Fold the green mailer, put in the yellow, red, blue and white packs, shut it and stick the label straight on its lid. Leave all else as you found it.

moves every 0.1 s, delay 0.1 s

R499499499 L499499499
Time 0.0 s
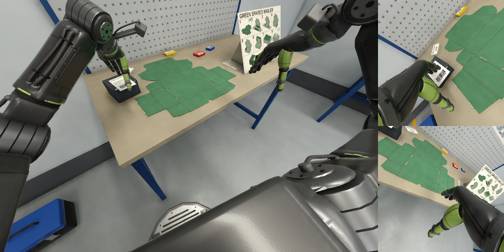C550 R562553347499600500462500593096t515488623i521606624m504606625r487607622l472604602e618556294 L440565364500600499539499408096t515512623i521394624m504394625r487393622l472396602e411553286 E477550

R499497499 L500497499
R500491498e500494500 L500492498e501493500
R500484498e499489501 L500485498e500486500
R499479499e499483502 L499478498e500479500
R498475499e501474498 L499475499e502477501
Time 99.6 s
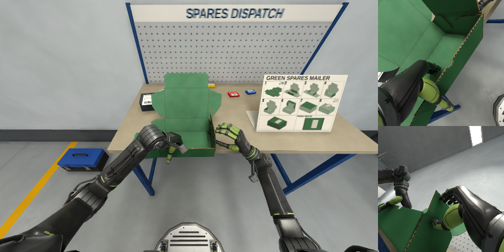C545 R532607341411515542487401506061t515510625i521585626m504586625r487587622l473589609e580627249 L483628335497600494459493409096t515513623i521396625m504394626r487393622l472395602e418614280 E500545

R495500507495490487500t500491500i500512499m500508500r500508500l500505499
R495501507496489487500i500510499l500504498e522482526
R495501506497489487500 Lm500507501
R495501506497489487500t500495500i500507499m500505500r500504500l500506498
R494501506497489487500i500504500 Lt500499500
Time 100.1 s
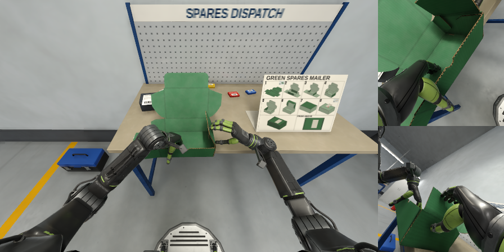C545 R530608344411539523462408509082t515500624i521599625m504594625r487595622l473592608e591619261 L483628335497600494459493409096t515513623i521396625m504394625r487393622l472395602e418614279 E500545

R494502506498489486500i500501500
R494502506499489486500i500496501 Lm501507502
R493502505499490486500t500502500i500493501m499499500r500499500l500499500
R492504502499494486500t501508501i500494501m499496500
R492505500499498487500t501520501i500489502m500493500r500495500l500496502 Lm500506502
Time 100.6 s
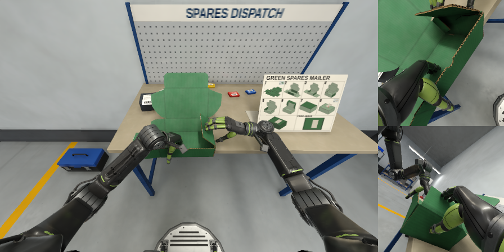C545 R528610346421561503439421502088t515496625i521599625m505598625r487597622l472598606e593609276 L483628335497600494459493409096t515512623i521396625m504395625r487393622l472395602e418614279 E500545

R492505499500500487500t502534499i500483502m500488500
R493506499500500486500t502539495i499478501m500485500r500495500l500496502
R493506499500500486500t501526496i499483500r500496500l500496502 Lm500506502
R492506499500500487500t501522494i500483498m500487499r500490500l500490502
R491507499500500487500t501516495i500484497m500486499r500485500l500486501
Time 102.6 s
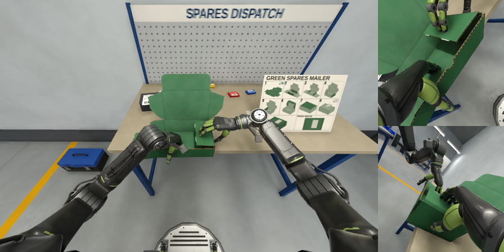C545 R524615347450586501414450502073t515505624i521591625m504593625r487589621l472591609e597601283 L482628335497600494460493409096t515512623i521396625m504394626r487393622l472395602e418614280 E500545

Rt500507500r500497500l500498500 Lm502502501
Rt500506500i500494500
hold
Rt500493500i500497500m500495501r500502500l500502500 Lm502502501
Rt500493500m500494501l501501500
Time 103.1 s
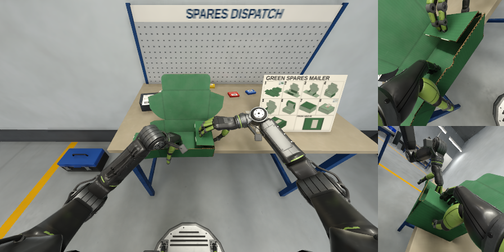C545 R524614347450587502413450501065t515512624i521591625m504593624r487587621l472588609e597600283 L482628335496600494460493409096t515512623i521396625m504394625r487393622l472395602e418614280 E500545

Ri500496500m500493501r500503500
Rm500492502r500501500l500501500 Lm502502501
Ri500495501m500491502
Ri499494501m500490502
Rm500489502 Lm502502501
hold
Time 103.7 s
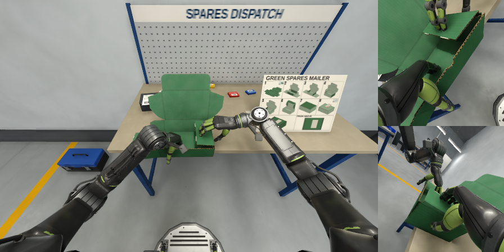C545 R524614347449586502414449501071t515506625i521590625m504593625r487589621l472590609e597600283 L482629335496600494460493409096t515512623i521396625m504394625r487393622l472395602e418614280 E500545

Ri500494500m501488501
Rm501488501
Rm501487501
hold
Rm500487501
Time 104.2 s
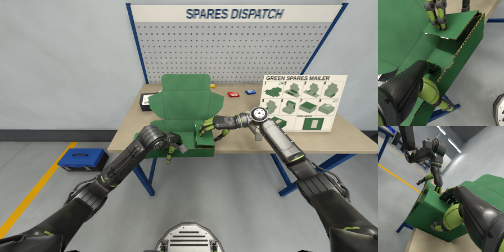C545 R524613347449586502414449501069t515506625i521588625m504591625r487589621l472590609e597601283 L482629335496600494460493409096t515512623i521396625m504393625r487393622l472395602e418614280 E500545

Rm500487501
Rm500486501
hold
Rm501486501
Rm501485500
hold
Ri499496501
Rm500485500
Rm500484500 Lm502503502
Ri500497500
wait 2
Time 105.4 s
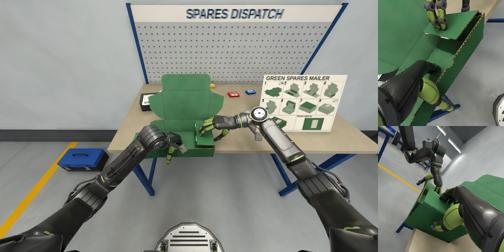C545 R524613347449586502414449501068t515506625i521587626m504589625r487589621l472590609e597600283 L482628335497600494460493409096t515512623i521396625m504393626r487393622l472395602e418614280 E500545

Ri500498500m501484499
hold
Lm502503501
Ri500499500m501483499
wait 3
Ri500499500
Ri500500499
hold
hold
Ri500500501m501482499 Lm501503501
hold
Ri500500501
Rm500482499
Ri500501500
R501513499498499497500t500494500i500507500m500488500r500506500l500505498
R503509499499499502500i500509499m501489500
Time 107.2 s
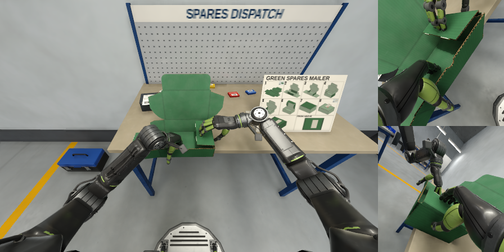C545 R524613347448586502414448501070t515505625i521589626m504590625r487590622l472591609e597601283 L483629335497600494459493409096t515512623i521396625m504393625r487393622l472395602e418614280 E500545

R504506499499500507500t500493500i500509499m501491500r500506500l500505498
R505501499499500509500i500503500m501491500l500503499 Lm501504501
R504499499499500508500t500502500i500498500m500494499r500493500l500495502
R500501499499500500500t500510501i500493501m500498500r500491500l500493503
R497505499499500492500m500501500
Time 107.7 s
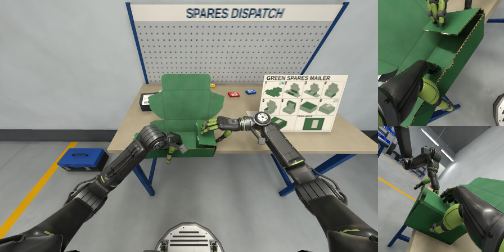C545 R525613347438579501421438501074t515502625i521594625m504588625r487590622l472592608e596604280 L483628335497600494459493409096t515512623i521396625m504394625r487393622l472395602e418614279 E500545

R496506499500500489500m500501500 Lm502502502
R496507499500500489500t500502500
R495508499499500489500
R496509499499500491500
R500505499500500500500t500497500i500501500m500499501r500503500l500502499
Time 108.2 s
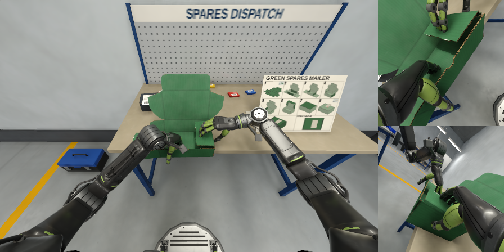C545 R524614347451587502413451501069t515508625i521592626m504592624r487587622l472589609e597600283 L482628335496600494460493409096t515512623i521396625m504394625r487393622l472395602e418614280 E500545

R502502499499500509500t500493499i500503500m500502501r500507500l500506498
R503498499499499513500t500491499i500503500m500503501r500509500l500507497
R503496499500499511500t500497500i500501500m500499501r500498500l500499500e499505495 Lm501502501
R499499499500500502500t500507500i500496500m500496500 Lm501501501
R497503500500500493500t500510500i500495500
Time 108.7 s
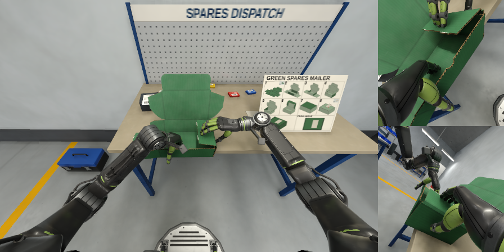C545 R525614347437578501422437501079t515501625i521594626m504594626r487592622l472593608e596604280 L483628335497600494459493409096t515512623i521396625m504395625r487393622l472395602e418614279 E500545

R496505500500500489500t500507500
R496506499500500489500t500502500i500498500
R497506499500500489500 Lm501501501
R498507500499500490500
R499507499
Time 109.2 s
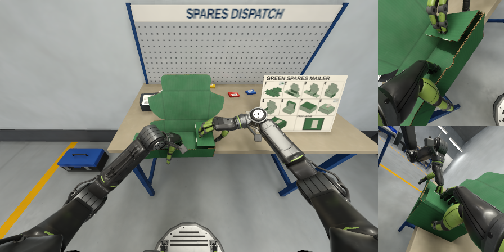C545 R524615347453588501412453501070t515509625i521593625m504594625r487588622l472590608e598600284 L483629335497600494459493409096t515512623i521396625m504394625r487393622l472395602e418614280 E500545

hold
hold
R500506499500500497500
hold
hold
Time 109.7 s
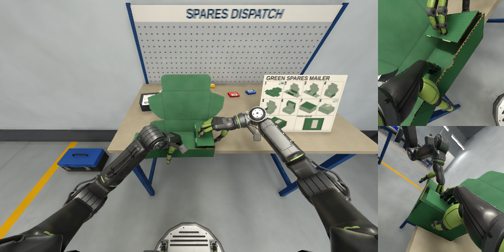C545 R524615347453588502412453501070t515509625i521593625m504594624r487588622l472590608e598600284 L483629335497600494459493409096t515512623i521396625m504394626r487393622l472395602e418614280 E500545

hold
hold
hold
hold
hold
hold
hold
hold
hold
hold
hold
Lm502501501
hold
hold
hold
hold
hold
Lm501500502
hold
hold
hold
hold
Lm502500500
hold
hold
hold
Lm501500501
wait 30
Lm501501500
hold
hold
Lm501501501
Lm501501502
hold
hold
hold
hold
hold
hold
hold
Lt500499500
Lt500498500
hold
Lt500501500
hold
hold
hold
hold
hold
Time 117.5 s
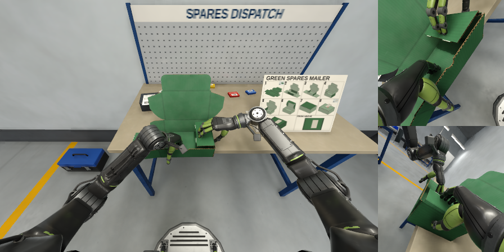C545 R524615347453589502411453501070t515509625i521593625m504594624r487588622l472590608e598600284 L483628335497600494459493409096t515512623i521396625m504394626r487393622l472395602e418614280 E500545

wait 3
Lm502501502
hold
Lt500499500
R500505499499501495500m500496501l501499501
R500502499498502489500t500497500r500501500
R500500498498503483500t500495500i500498500m500497501r500502500l500501500 Lt500501500
R500499497498505481500t500494499r500503500l500503499 Lm501501500
R499499496498506481500m500496501
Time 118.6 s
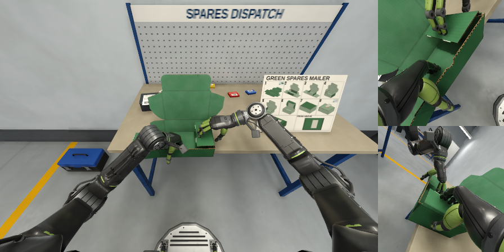C545 R524613346470595502405470506075t515505625i521593625m504596625r487590622l473591609e599595287 L483628335497600494459493409096t515512623i521396625m504394626r487393622l472395602e418614280 E500545

R498499496497507482500i500497501m500494501
R498500496497508482500t500499500
R499500495497508482500i500497500m500492501
R499500495496509483500 Lt500499500
R499501495495511486500m499490501
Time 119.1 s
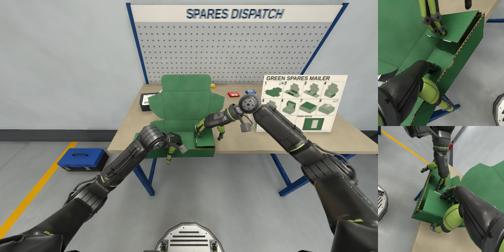C545 R524610345496600501402496519077t515502624i521592625m504596625r487591622l473593608e599588291 L483629335497600494459493409096t515513623i521396625m504393625r487393622l472395602e418614280 E500545

R500502495495513488500m500489501
R500503494494515490500
R501504494494516491500i500501500m500488501
R501504493494516492500m500487501
R501504493494517493500m500486501
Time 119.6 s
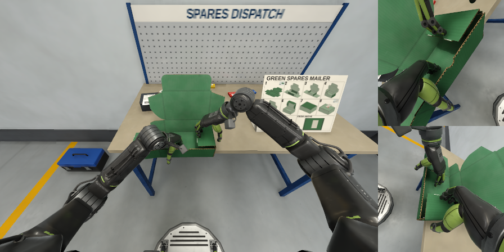C545 R522608342510599493410512543076t515503624i521590625m504596625r487591622l473593608e597584296 L483629335497600494459493409096t515512623i521396625m505393625r487393622l472395602e418614279 E500545

R501505493494518495500m500486501 Lm500502502
R501506493495518497500
R501506492496517499500
R501506492496517499500m499493501
R501506492496518500500m499494502e501501499
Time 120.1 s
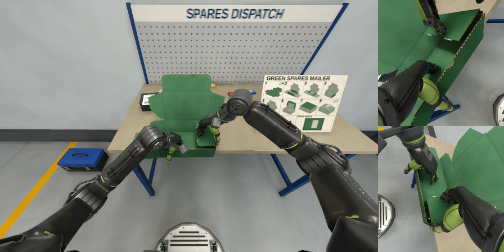C545 R521607339508599486428516568072t515502624i521591625m504588625r487591622l473593608e596584296 L483629335497600494459493409096t515512623i521396625m504394625r487393622l472395602e418614279 E500545

R500507492497518501500
R500507491499517502500m500496502
R500508491501516503500m500496501 Lm500501501
R500509492502516504500m500496501
R500510492503514504500m500496500
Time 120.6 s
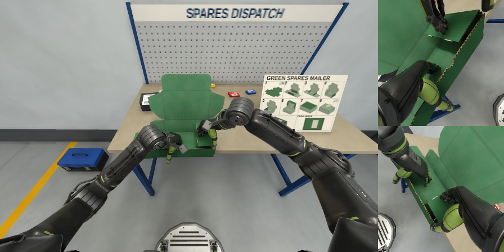C545 R519607337497599488452509587073t515502624i521591625m504589626r487591622l473593608e597586294 L483628335497600494459493409096t515512623i521396625m504394626r487393622l472395602e418614280 E500545

R501511493506511505500m499496500
R501512494509507506500m499496500
R501513494511505506500
R501513494512504506500
R501512495512504506500m499496501
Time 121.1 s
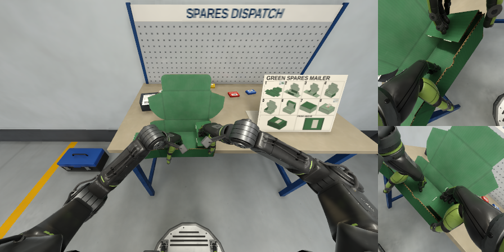C545 R518610335483598513466482592074t515502624i521591625m504591625r487591622l473593608e603594284 L483628335497600494459493409096t515512623i521396625m504394625r487393622l472395602e418614280 E500545

R501511497510504506500t500506500i500494500m499493500r500495500l500496501
R500508500505502503500m500495500
R500505503501501501500i500494500r500495500l500495501
R499503504t500504500i500497500m500495500r500495500l500497500
R500503504m499495500r500495500
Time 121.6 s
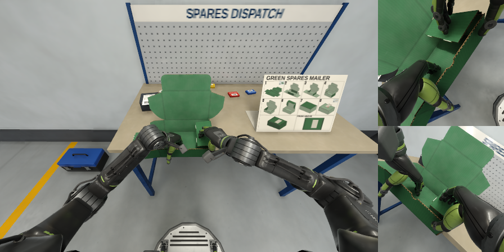C545 R517612336478594526471468590064t515508624i521585625m505589625r487588621l473588609e605598278 L483628335497600494459493409096t515512623i521396625m504393625r487393622l472395602e418614280 E500545

R500503503t500501500m499499500r500497500l500499500 Lm501501500
Rt500507500i500496500m499498500
R501504501t501516499i500491500m499496500r500494500l500495500
Rt501524497i500487499m500494500 Lm501502501
Rt501518497i500491499
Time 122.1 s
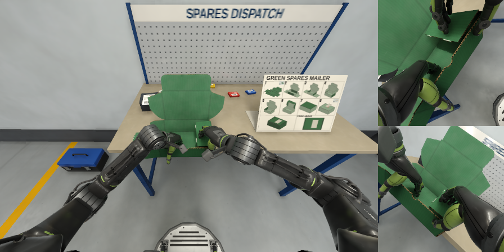C545 R517612337478594526471468590050t515517624i521578625m504586625r488585621l473583609e604598279 L483628335497600493459493409096t515512623i521396625m504393624r487393622l472395602e418614280 E500545

Rt501514498i500492499m500490500r500489500l500494500 Lm501502502
Rt500508499i500497500m500491500l500494500
Rt500504500i500500501m500492500
Rt499502500i500503501m499495500r500490500
R501505501498501500500t499501500i500504501
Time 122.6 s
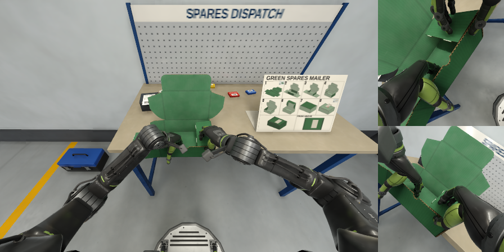C545 R517611337478594526470468590041t516521624i521570625m505583625r488582622l473576609e604598279 L483628335497600493459493409096t515512623i521396625m504393625r487393622l472395602e418614280 E500545

Rt499500500i500503500
Rt499500500m500498500
Ri500502500 Lm501502502
Rt499500500
hold
Rt500499500 Lm501502501
hold
Ri500501500
Rt499501500i500499500m500498500r500491500l500498500
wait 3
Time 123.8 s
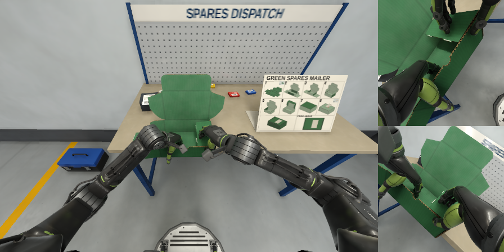C545 R517611337478594527471467590045t515517625i521574625m504580625r488580622l473574609e604598279 L483628335497600494459493409096t515512623i521396625m504393625r487393622l472395602e418614280 E500545

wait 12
Lm500502500
hold
hold
hold
Lm500502502
hold
hold
hold
Lm501503502
hold
hold
hold
hold
hold
hold
hold
hold
hold
Lm501502501
hold
L499500496
L496480491498501501500
L494459488502502499500
L492448489508503496500m499500499
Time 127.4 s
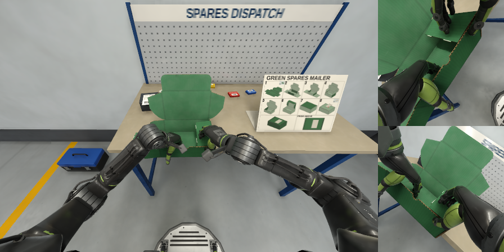C545 R517611337478594527471467590045t515517625i521574625m504579625r488579622l473574609e604598278 L482622333497600493458492409096t515512623i521396625m505395626r487393622l472395602e417612282 E500545

L489451493510502493500t500485502i500508501m499507499r500508500l500506503
L484466503506499490500t500482502i500512501m499510499r500512500l500509505
L480481511500496487500t500483501m500511500r500512500
L478490516497493485500t500488500m500512500r500512500l500506503
L477493518495492484500t500494500i500506499m500512500r500512500l500509503
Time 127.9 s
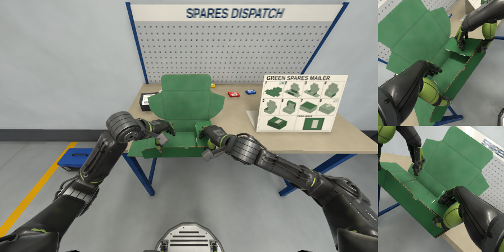C545 R517611337478594527471467590045t515517625i521574625m504579625r488579622l473574609e604598279 L475604333512599503459508409075t515496625i521408627m504405625r488404622l472403606e412610281 E500545

L477494519495492485500t500493500i500509500m500512500r500512500l500510502
L477494519495492485500i500510500m500505500r500505500l500508501
L477495518495492484500i500503500m500505500r500505500l500506500
L478495518495492484500i500504500l500504500
L478495518496492485500t500495500
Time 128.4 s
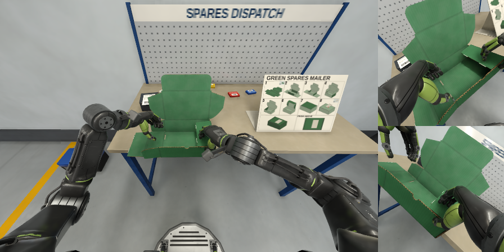C545 R517611337478594527471467590045t515517625i521574625m504579625r488579622l473574609e604598278 L464601344541591498476509403054t516487624i521417626m504418625r488418622l472415609e408611275 E500545

L479495518496492485500t499500500i500501500
L480496518495492485500t500492499i500504499m500503499
L482497519495492485500t500502500i500501500m500501500
L484499520496492485500t500502500i500501500m500499500
L486500520496492485500m500498500
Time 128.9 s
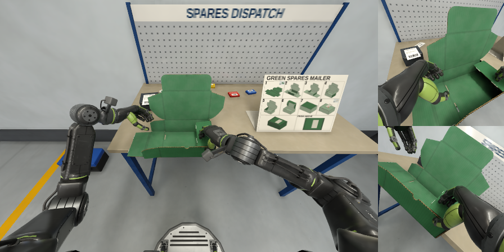C545 R517611337478594527471467590045t515517625i521574625m504579625r488579622l473574609e604598278 L453598354566575498493504400045t515481624i521421625m504422625r488420622l472418609e408612274 E500545

L488500520495492484500m500499500
L488500520495492484500
L488501520495492485500
L489500520495492485500
L489500520496492485500
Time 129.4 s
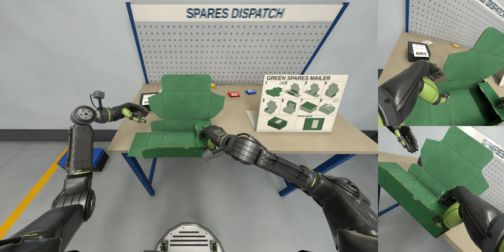C545 R517611337479594527471467590045t515517625i521574625m504579625r488579622l473574609e604598278 L446598366585552504508494400050t515486624i521421626m504420625r488420622l472418609e412613276 E500545

L489500520496491485500
L488501520495491485500
L497501517495493486500
L521500510498496492500
L540501503t500495500i500505500m500508500r500505500l500506500
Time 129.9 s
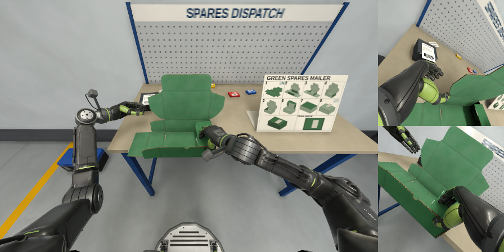C545 R517611337479594527471467590045t515517625i521574625m504579625r488579622l473574609e605598278 L443598378596525514520481404050t515486624i521421626m504420625r488420622l472418609e420614280 E500545

L542501500m500510500
L536500499t500495500i500506500m500505500r500505500l500506500
L532500499t500496500i500506500m500504500r500505500l500506500
L527500499t500496500i500505500r500505500e505502498
L516500499t500496500e498500498
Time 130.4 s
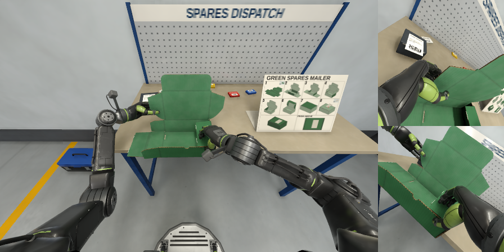C545 R517611337478594527471467590045t515517625i521574625m504579625r488579622l473574609e604598278 L463599378596525515520481404036t515480624i521428626m504429625r488427622l473426609e427617279 E500545

Lt500499500i500502500
Lt501489498i500507498m500503499
Lt500496500i500506500m500505500r500505500l500505500
Lt500496500i500505500
Lt499499501i500502501m500504501r500505500l500505500
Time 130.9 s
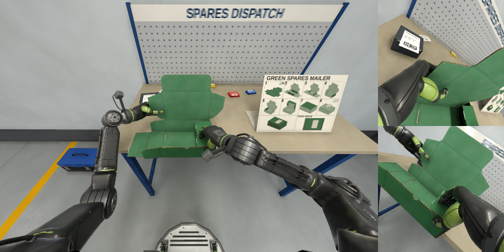C545 R517611337478594527471467590045t515517625i521574625m504579625r488579622l473574609e604598278 L465599378596525515520481404023t516472624i521435625m504433625r488431622l473429609e427617279 E500545

Lt499497500i500505500m500505500r500505500l500505500
Lt500496500i500505500m500505500r500505500l500505500
Lt500496500i500506500m500506500r500505500l500505500
Lt500496500i500506500m500505500r500506500l500505500
Lt500496500i500506500m500505500r500505500l500505500
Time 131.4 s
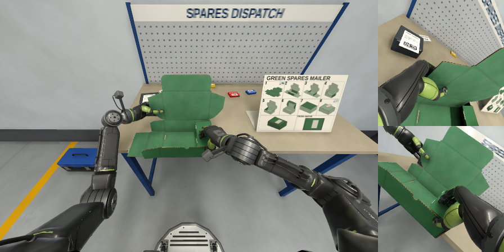C545 R517611337478594527471467590045t515517625i521574625m504579625r488579622l473574609e604598278 L465599378596525515520481404013t515469624i521441626m504440625r488439622l473438609e427617279 E500545

Lt500496500i500506500m500506500r500506500l500505500
Lt500496500i500505500m500505500r500506500l500505500
Lt500496500m500505499r500505500l500505500
Lt500496499i500504499m500501499r500502499l500501500
Lt502479491i499512494m500505497r500504498l500501500
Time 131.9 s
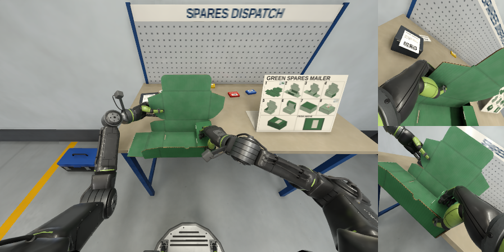C545 R517611337478594527471467590045t515517625i521574625m504579625r488579622l473574609e604598278 L465599378596525515520481404001t515464625i521449626m504448626r487447622l472445609e427617279 E500545

Lt505463480i498520489m501509494r501506497l501502499
Lt507457474i497524487m501512494
Lt506460475i497524487r501507497l501503499
Lt506460475i497525486m500512494
Li497526486
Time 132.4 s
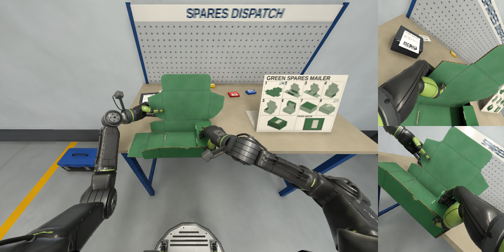C545 R517611337478594527471467590045t515517625i521574625m504579625r488579622l473574609e604598278 L465599378596525515520481404000t515461623i521450625m504449625r487448622l473446609e427617279 E500545

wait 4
L502499499
hold
L502499499
hold
Li497526485l500501500
hold
R501506498t500500499i500502500m500501500r500495499l500502501
R501505497t500496500i500506500m500503500r499500500l500504501
Rt500493500i500510500m500506500r500505499l500512500 L502499496501500501500
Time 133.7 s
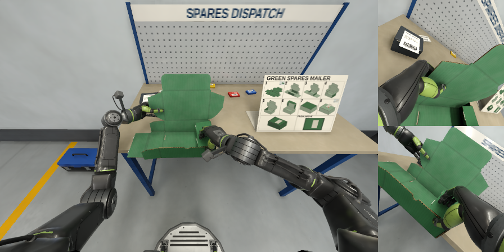C545 R517611337479594527471468590046t515516625i521574625m504579625r488579622l473574609e604598278 L465599378596525515520481404000t515461623i521450625m502449625r487448621l472447609e427617279 E500545

Rt500492500i500509500r500506500l501509500 L502498493504501502500
Ri500506500m499505500r500506500 L502499491506502502500
Rr499505500l500504499 L502499490506502502500
Rt500499500 L501499490506502503500t506461476m503512493l500502500
L501499490506502503500
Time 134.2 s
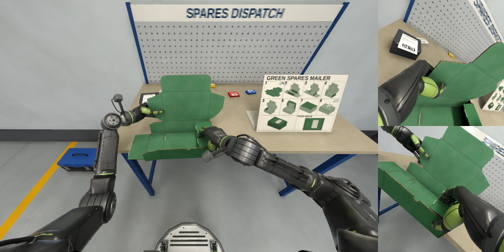C545 R517612336479594526471469590063t515508624i521585626m504586625r487587621l473586609e604598278 L465599375595527515518491402000t515461623i521450625m502449625r487449621l472447609e426619275 E500545

R500502499498500500500r500499500 L501500491506502503500
R500502499497499499500 L501500491506502503500i497527485m497509495l500502499
R499503499496499499500 L501500493504502502500t504461476l502502499
R499503500496500499500m501500501r501498500
R500501500497500499500m501499500 L500500499500500501500
